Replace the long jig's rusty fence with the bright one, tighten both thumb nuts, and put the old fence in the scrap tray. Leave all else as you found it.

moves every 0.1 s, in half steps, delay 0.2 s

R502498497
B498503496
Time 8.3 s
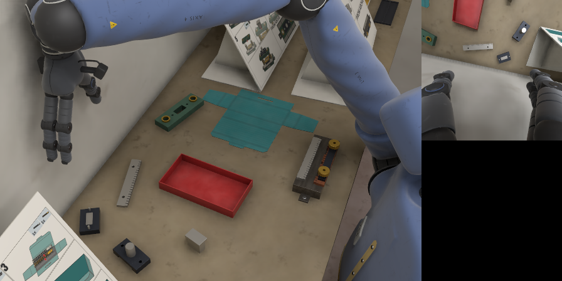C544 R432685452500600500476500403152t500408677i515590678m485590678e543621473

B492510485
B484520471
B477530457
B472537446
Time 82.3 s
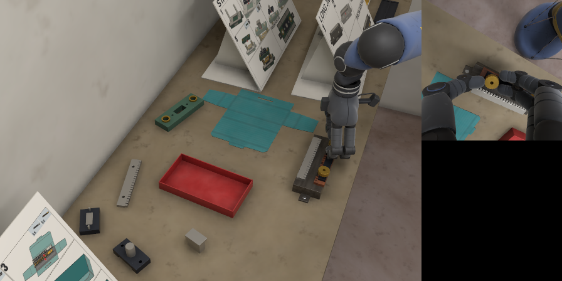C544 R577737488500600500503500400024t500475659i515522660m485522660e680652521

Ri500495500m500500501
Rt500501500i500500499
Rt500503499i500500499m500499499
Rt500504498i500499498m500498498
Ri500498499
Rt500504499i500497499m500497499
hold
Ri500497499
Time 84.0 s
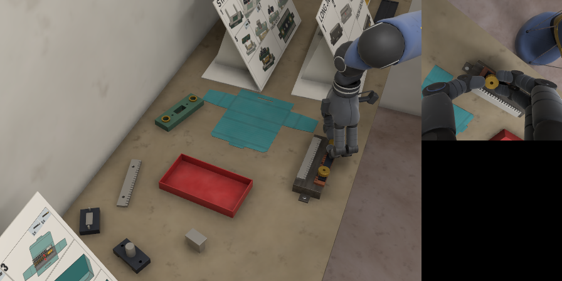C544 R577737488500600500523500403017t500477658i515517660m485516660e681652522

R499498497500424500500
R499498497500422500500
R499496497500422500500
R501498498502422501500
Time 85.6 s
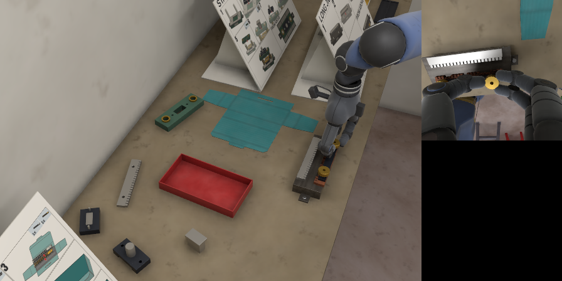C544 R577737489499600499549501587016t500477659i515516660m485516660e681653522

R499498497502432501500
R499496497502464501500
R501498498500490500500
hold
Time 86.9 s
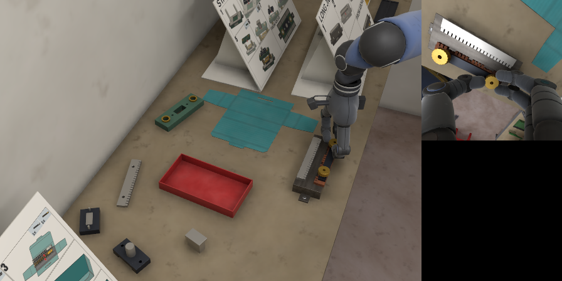C544 R576737489499600499497501600017t500477659i515517660m485516660e682651521

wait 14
Rt500502499i500498499m500498499
Rt500499500i500499500m500499500
Rt500498500i500502500m500501500
Rt500497500i500503500m500503500
Rt500497500i500504500m500504500
hold
Rt500501500m500502500
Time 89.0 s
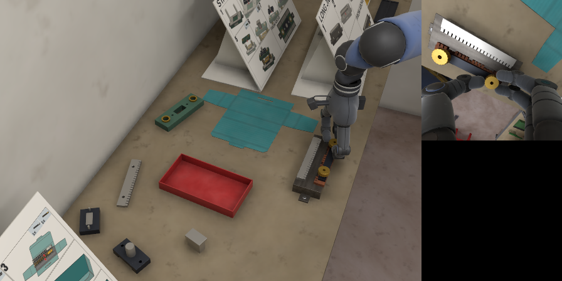C544 R576737489499600499497501600020t500475659i515518660m485517660e682652521

Ri500503500m500503500
Ri500502500
Rt500501500
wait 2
R501498498500514500500
R501498498500538500500
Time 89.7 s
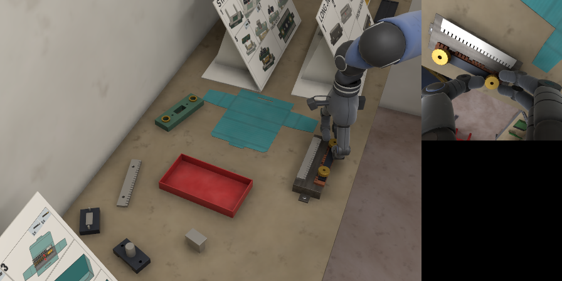C544 R576737489499600499497501600025t500475659i515523660m485523660e682652521

R501498498500554500500
R499496497500560500500
R499496497500560500500t500501500
R499498497500560500500
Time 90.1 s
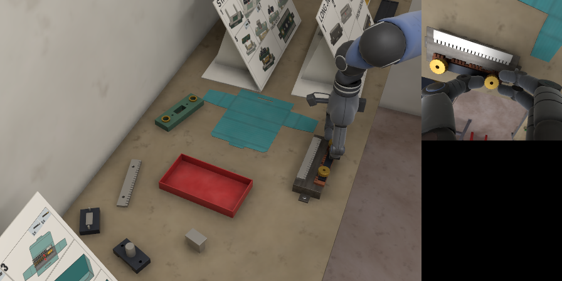C544 R577737489499600499522501598025t500475659i515523660m485523660e682653522

R499498497500560500500
R499498497500560500500
R501498498500560500500
R501498498500560500500
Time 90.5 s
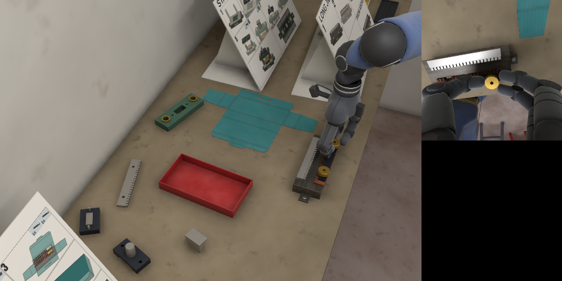C544 R576737489499600499564501577024t500475659i515523660m485523660e681654522

R499498497500560500500
R499498497500560500500
R499498497500558500500
R502496497500560500500
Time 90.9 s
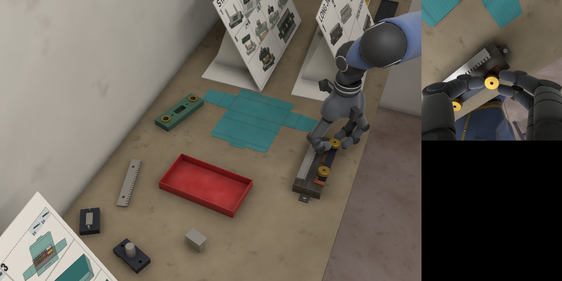C544 R577737489498600500592501540024t500475659i515523660m485523660e681653522

R502496497501560498500
R501498498501560498500
R499498497500560500500t500501499
R499498497500558500500
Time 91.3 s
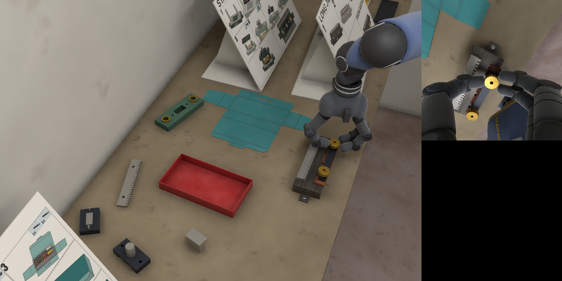C544 R577737489499600500600501495024t500475659i515523660m485523660e681653522

R501496498500560500500
R501496498502560501500
R499498497502560501500
R499498497500560500500
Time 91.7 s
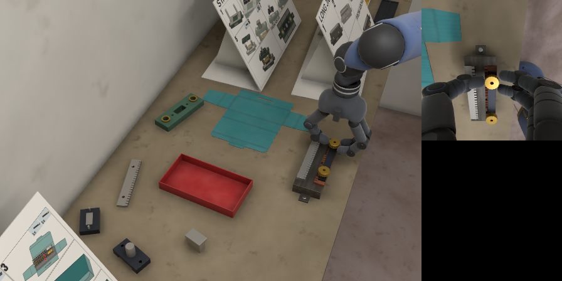C544 R577737489500600501587501450024t500476658i515523660m485523660e681652521

R501498498500560500500
R502496497500560500500
R500496496500558500500
R499498497500558500500
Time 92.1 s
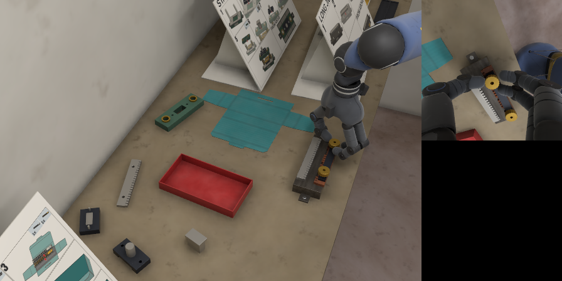C544 R577737489500600501555501417024t500476658i515523660m485523660e680652521

R499498497500560500500
R499498497500546500500
R499498497500520500500
hold
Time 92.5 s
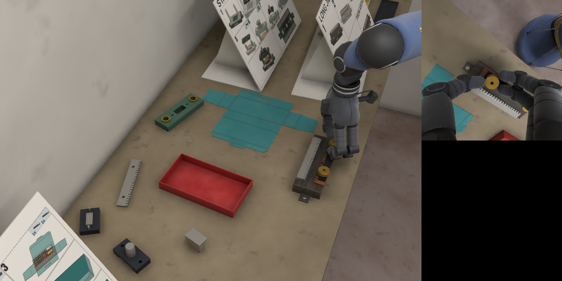C544 R577737489500600501512501401024t500476658i515523660m485523660e680651521

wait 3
Rt500500501
hold
hold
Ri500495500m500495500
hold
Ri500495500m500495500
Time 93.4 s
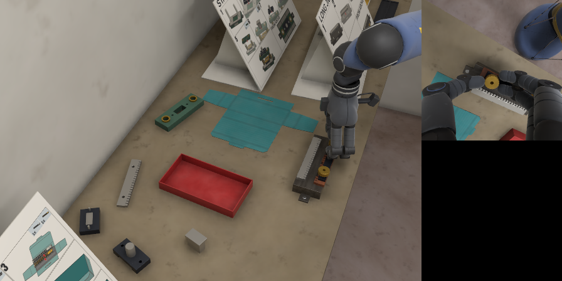C544 R577737489500600501504501400024t500475659i515523660m485523660e680651521

Ri500495500m500495500
Ri500499500m500495500
Rt500500499m500498499
Rt500503499i500498499
R501498498t500505498i500496498m500498498
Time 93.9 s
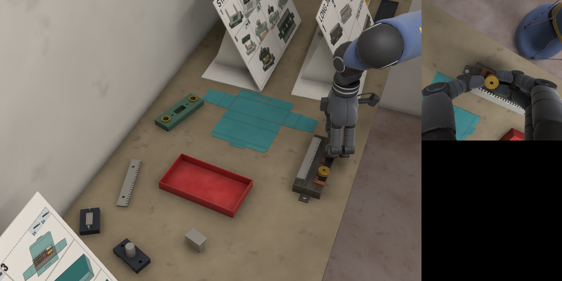C544 R577737488500600501504501400019t500476659i515518661m485517660e680651521

hold
Rt500505498i500496498m500496498
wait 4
R499496497500484500500
R499496497500452500500
R499496497502430501500
R499496497502422501500
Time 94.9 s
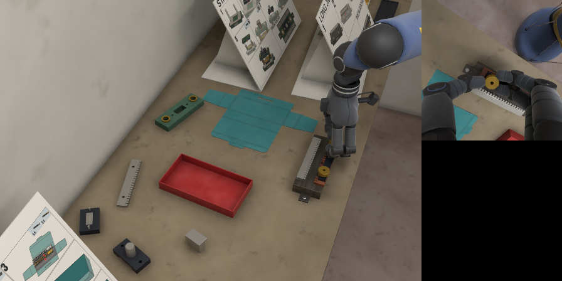C544 R577737489500600501514501401017t500477659i515517660m485516660e680651521

R499496497500422500500i500495498
R499496497500424500500t500505497m500496498
R501496498500422500500
R502496497500422500500
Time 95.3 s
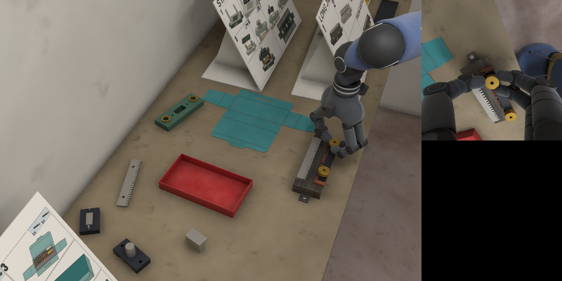C544 R577737489500600501567501425017t500477659i515517660m485516660e680652521

R500496496500424500500t500505498m500495498
R499496497502424501500
R499496497502422501500
R499496497500422500500
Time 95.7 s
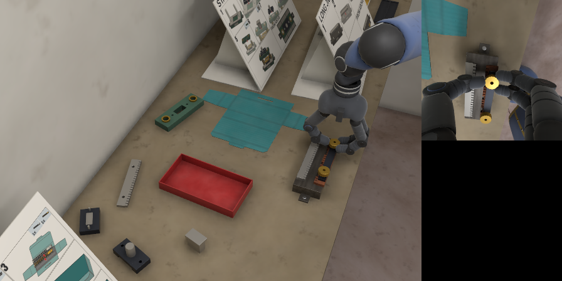C544 R577737489499600500597501476016t500477659i515516660m485516660e681652522

R499496497500422500500
R501498498500424500500
R501498498502424501500
R499496497502422501500
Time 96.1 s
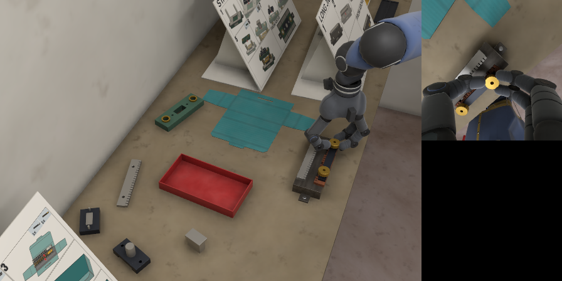C544 R577737489499600500594501535016t500477659i515516660m485516660e681653522

R499496497501422498500
R499498497501424498500
R500496496500424500500
R501496498500422500500
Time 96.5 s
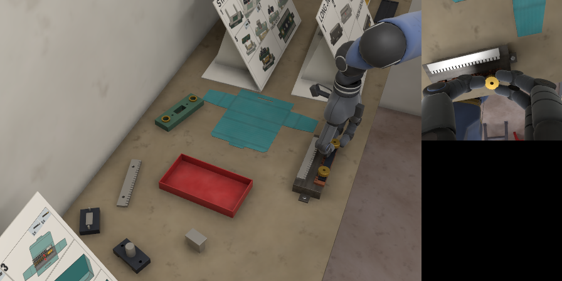C544 R576737489499600500558501582016t500477659i515516660m485516660e681653522

R501498498500422500500
R499496497500440500500
R499496497500474500500
R499498497500494500500
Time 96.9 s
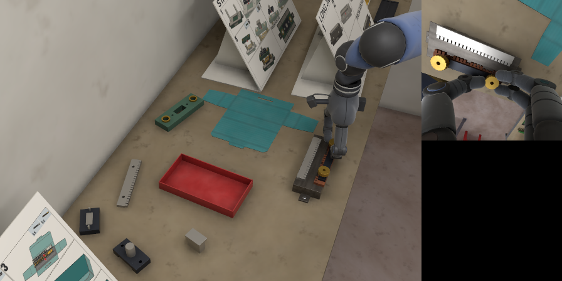C544 R576737489499600499503501600016t500477659i515516660m485516660e681653522

Rt500504498i500497499m500497499
hold
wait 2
R502496497e508496495
Re511490490
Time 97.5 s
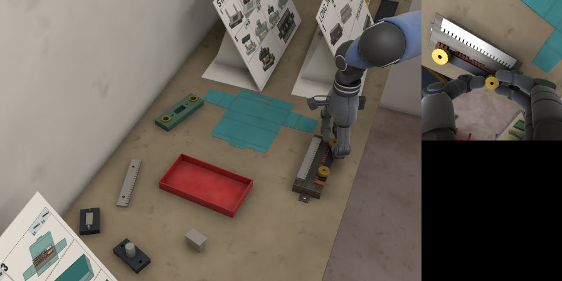C544 R576737489499600499497501600016t500477659i515516660m485516660e681653522

R499494497
R499498497i500496498m500496498
hold
hold
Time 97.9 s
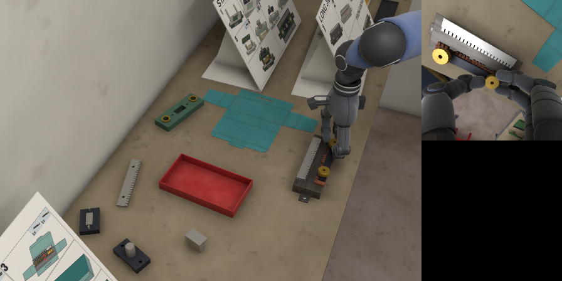C544 R576736488499600499497501600017t500477659i515517661m485516661e682651521

hold
hold
hold
Ri500497498
hold
hold
Rm500497498
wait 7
Rt500502499i500498499m500498499
Rt500501500i500499500m500499500
Rt500498500i500502500m500502500
Rt500497500i500503500m500503500
Rt500496500i500504500m500504500
hold
Rt500500499
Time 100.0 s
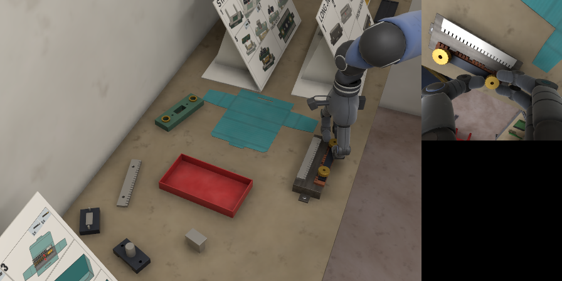C544 R576737488499600499497501600021t500475659i515519660m485519660e682652521

Rt500502500i500502500m500502500
hold
hold
Rt500501500
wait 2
R501498498500514500500
R501498498500538500500
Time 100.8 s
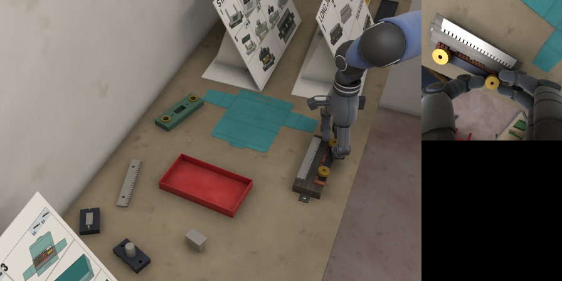C544 R576737488499600499497501600024t500475659i515522661m485522660e682652521

R501498498500556500500
R499498497500560500500
R499496497500560500500
R499496497500560500500
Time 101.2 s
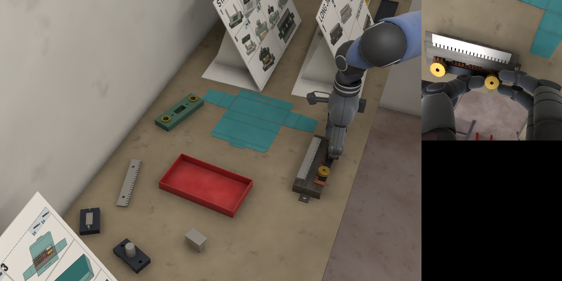C544 R577737489499600499528501596024t500475659i515522661m485522660e682653522

R499498497500560500500
R501498498500560500500
R501498498500560500500
R499498497500558500500
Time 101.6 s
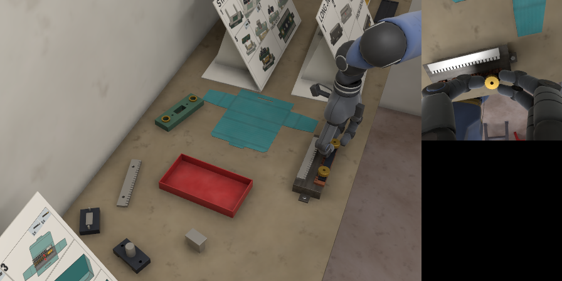C544 R577737489499600499568501573024t500475659i515522661m485522660e681654522

R499498497500558500500
R499498497500560500500
R501498498500560500500
R501496498500560500500
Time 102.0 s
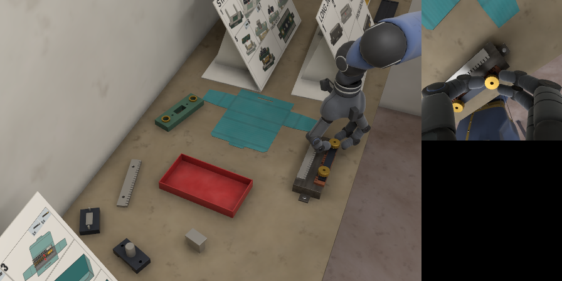C544 R577737489498600500594502535024t500475659i515522661m485522660e681654522

R499496497500560500500
R500498496500560500500
R502498497500560500500
R501498498500560500500
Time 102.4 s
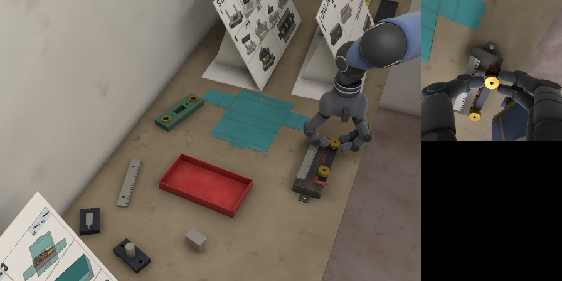C544 R577737489498600500599502489024t500475659i515522661m485522660e681653522

R499498497501558498500
R499498497501558498500
R499496497500560500500
R501496498500560500500
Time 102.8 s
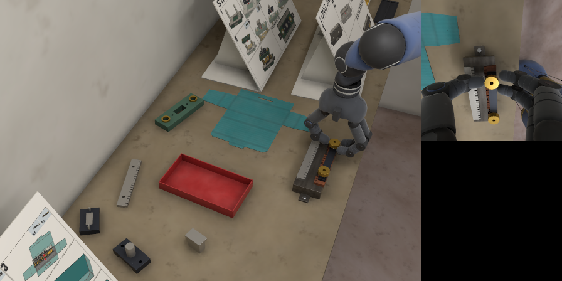C544 R577737489500600501584501446024t500475659i515522661m485522660e681652521

R501498498500560500500
R500498496500560500500t500501499
R500498496500560500500
R499496497502560501500
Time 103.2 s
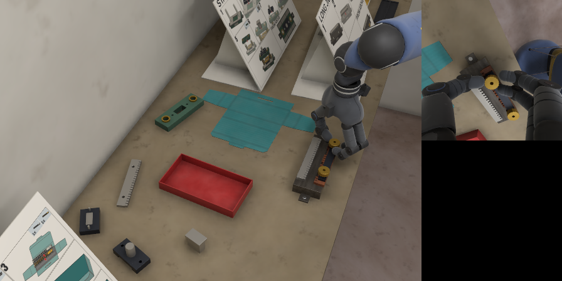C544 R577737489500600501551501414024t500475659i515522661m485522660e680652521

R499496497500558500500
R499498497500544500500
R499498497500520500500
Rt500501500
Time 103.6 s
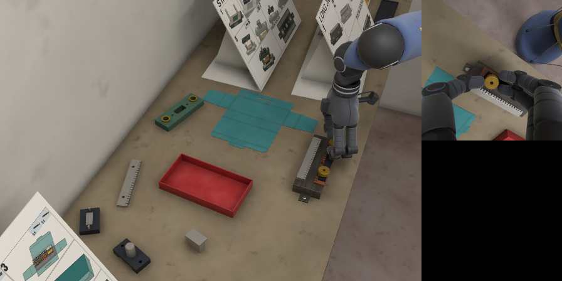C544 R577737488500600501508501400024t500475658i515522661m485522660e680651521

hold
hold
R501498498
hold
hold
Rt500501500
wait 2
Ri500494500m500494500
Rt500500499
Rt500499500
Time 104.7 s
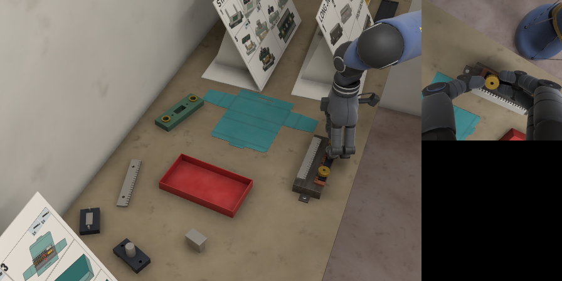C544 R577737489500600501504501400024t500476659i515522661m485522660e680651521

Rt500499500i500494499m500494499
Rt500502500i500499499m500499499
Rt500504499i500498498m500498498
Rt500506498i500497498m500497498
Ri500496498
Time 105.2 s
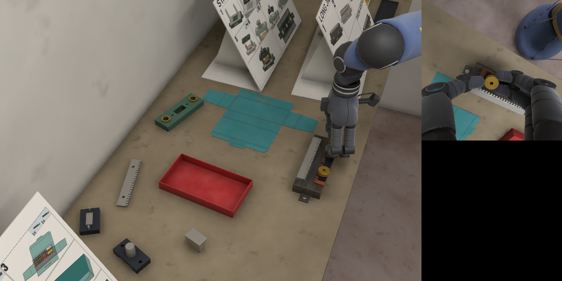C544 R577737488500600501504501400019t500475659i515517661m485517660e680651521

Rt500506498i500495498m500495498
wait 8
R499496497500484500500
R499496497500452500500
R499496497502428501500
R499496497502422501500
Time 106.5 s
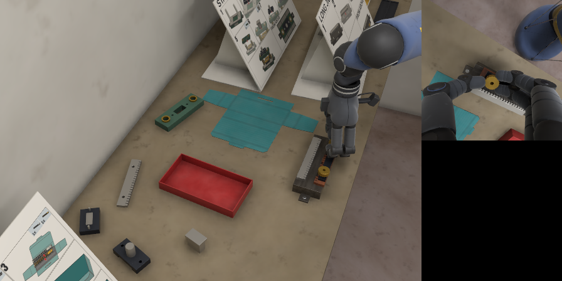C544 R577737489500600501509501400016t500477659i515516660m485516660e680651521

R499496497500424500500
R499496497500424500500
R499496497500422500500
R500496496501422498500
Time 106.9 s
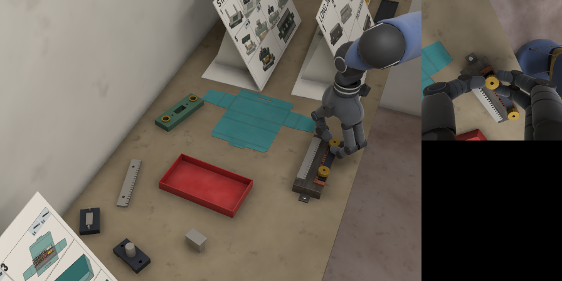C544 R577737489499600501561501421016t500477659i515516660m485516660e681652521

R500496496502424501500
R499496497502424501500
R501498498500422500500
R500498496500422500500
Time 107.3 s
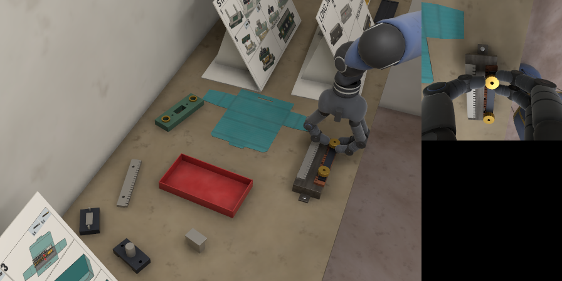C544 R577737489499600501595501469016t500477659i515516660m485516660e681652521

R500496496500424500500
R499496497500424500500
R499498497502422501500
R499496497502422501500
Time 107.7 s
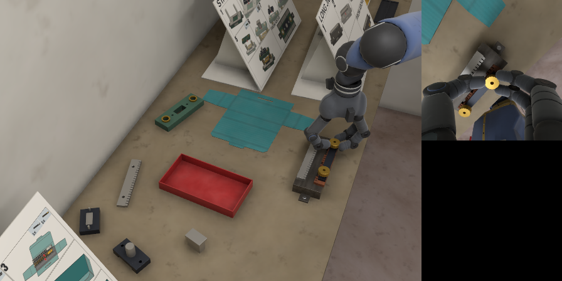C544 R577737489499600500596501528016t500477659i515516660m485516660e681653522

R501496498501422498500
R502498497501424498500
R500496496500424500500
R501496498500424500500
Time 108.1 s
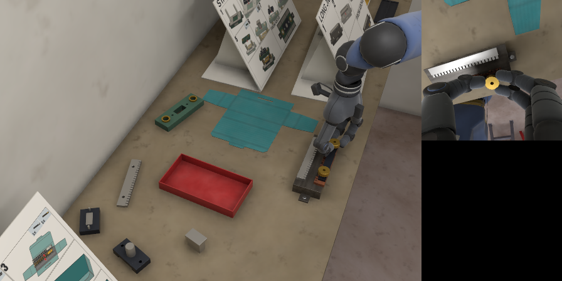C544 R576737489499600500563501578016t500477659i515516660m485516660e681653522

R501498498500422500500
R499496497500440500500
R499496497500472500500
hold
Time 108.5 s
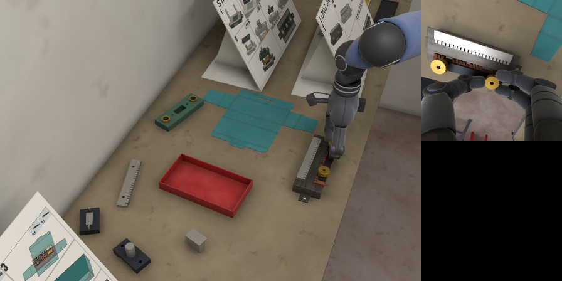C544 R576737488499600499509501600016t500477659i515516660m485516660e681653522

Rt500503499i500497499m500497499
hold
Rt500503498
hold
Re509494494
R499496497
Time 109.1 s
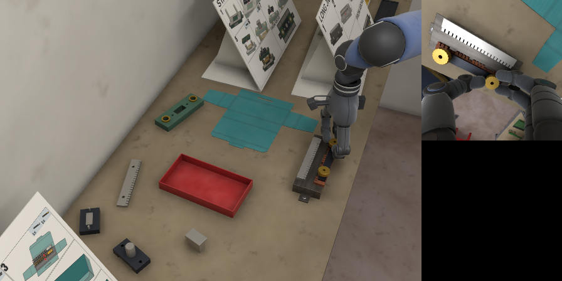C544 R576737488499600499496501600017t500477659i515516660m485517661e681653522

R499494497e508492491
R499498497t500504498i500496498m500496498e502506504
Rt500505498e502510508
Rm500495498
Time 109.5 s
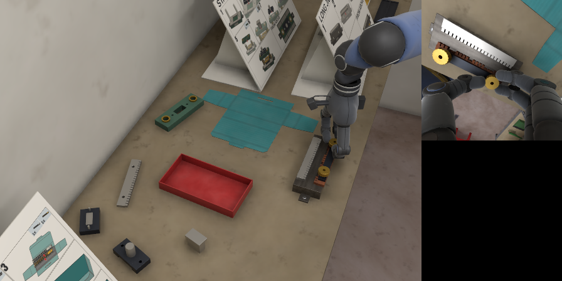C544 R576737489500600499497501600017t500477659i515516661m485517661e682651520

hold
hold
hold
Ri500496498
hold
hold
hold
Rt500505498
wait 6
Rt500503498i500497498m500497498
Rt500501500i500499500m500499500
Rt500499500i500501500m500501500
Rt500498500i500502500m500502500
Rt500496500i500504500m500504500
hold
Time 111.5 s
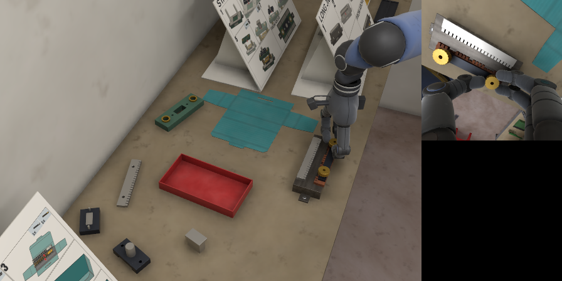C544 R576736488499600499497501600018t500476659i515517661m485518661e682652521

R501498498i500503500m500503500
Rt500501500i500503500m500503500
Rt500502500
hold
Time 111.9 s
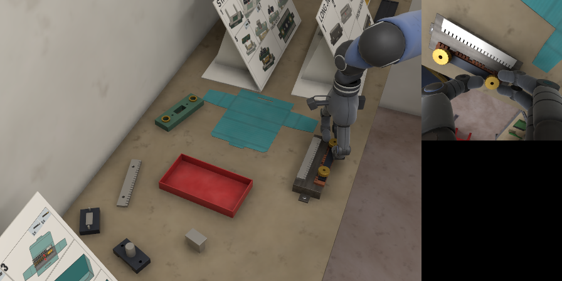C544 R576737488499600499497501600025t500473659i515521661m485521661e682652521

hold
Rt500501500i500500499m500500499
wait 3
R499498497e506498499
R499500497e507492493
R500500496e508496495
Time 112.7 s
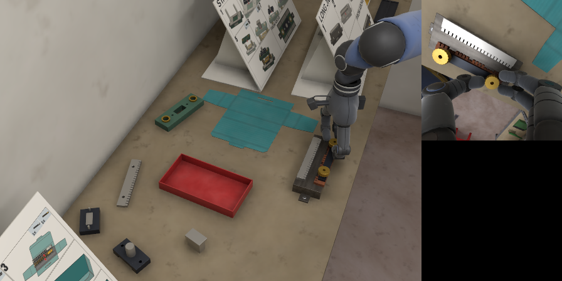C544 R576737488499600499497501600024t500475659i515522660m485523660e682652521

hold
hold
Rt500504500i500496500m500496500
Rt500505500i500495500m500495500
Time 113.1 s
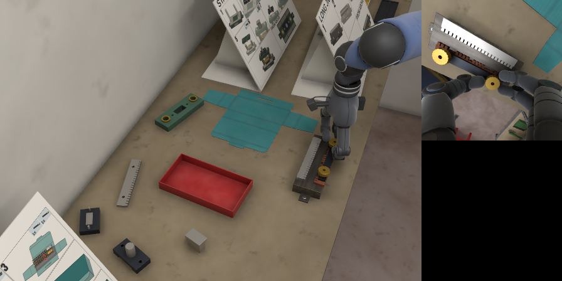C544 R576737488500600499497501600024t500476659i515522660m485523660e682650519

Rt500501500
Rt500499499i500495500m500495500
Rt500500499i500499500m500499500
Rt500503498i500499499m500499499
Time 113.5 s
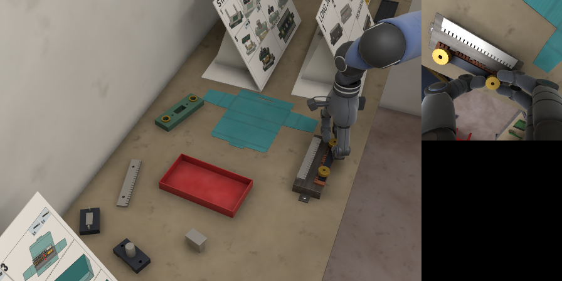C544 R576737488499600499497501600019t500477659i515519660m485519660e683650519

Rt500505498i500498498m500498498
Rt500506497i500497498m500497498
Rt500506498
Rm500496499
hold
Ri500496499
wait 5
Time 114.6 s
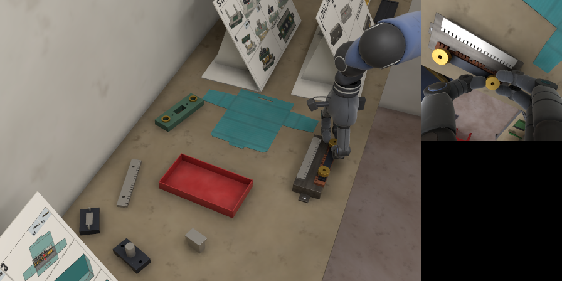C544 R576737488499600499497501600018t500478659i515518660m485518660e682650519

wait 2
Rt500502499i500498499m500498499
Rt500501500i500499500m500499500
Rt500498500i500502500m500502500
Rt500497500i500503500m500503500
Rt500497500i500504500m500504500
hold
Rt500500499i500503500
Rt500501500m500501500
Rm500501500
hold
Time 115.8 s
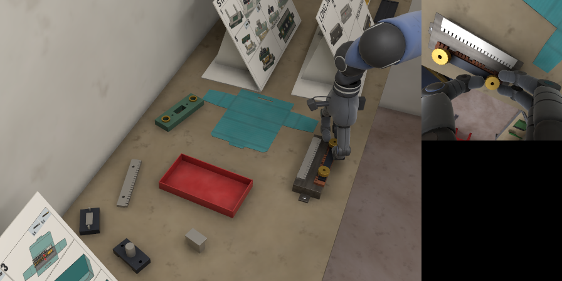C544 R576737488499600499497501600025t500475658i515522660m485522660e683650519

hold
R499498497500514500500
R499498497500538500500
R499498497500556500500
R500496496500560500500
R500496496500560500500
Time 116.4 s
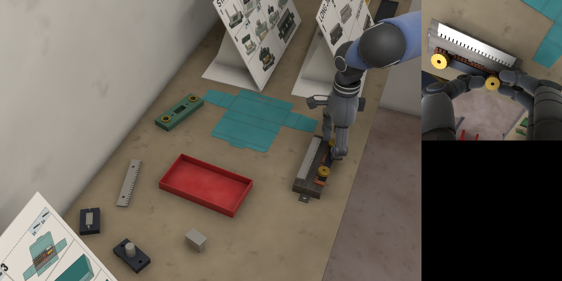C544 R576737488499600499510501599025t500476659i515523660m485523660e682651520

R501498498501560498500
R501500498499560497500
R499498497498558499500
R499496497500558500500
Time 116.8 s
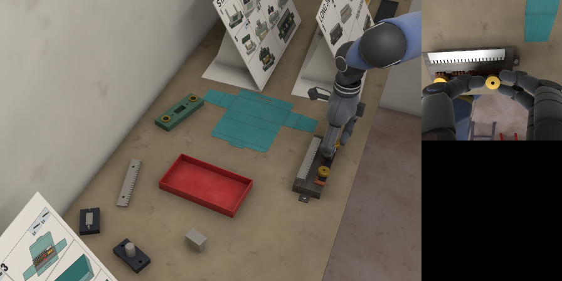C544 R577737488499600499554501584025t500476659i515523660m485523660e681652521

R499496497500560500500
R499498497500560500500
R501498498500560500500
R501498498500560500500
